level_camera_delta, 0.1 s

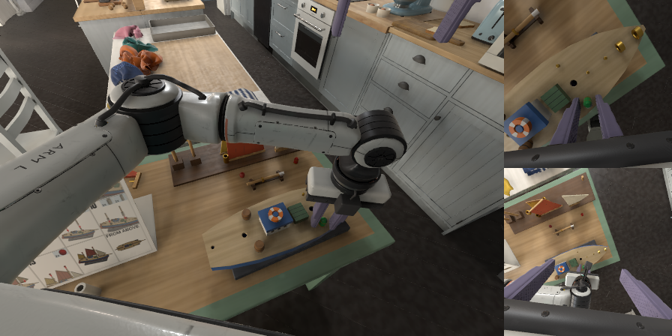R 190 98 329, 0 100 0, 99 0 -16, 128. L 166 451 208, 0 100 0, 99 0 -14, 30. Base. Head 9 51. Camera 572, 0 77 63, 100 0 0

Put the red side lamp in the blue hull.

L500488501
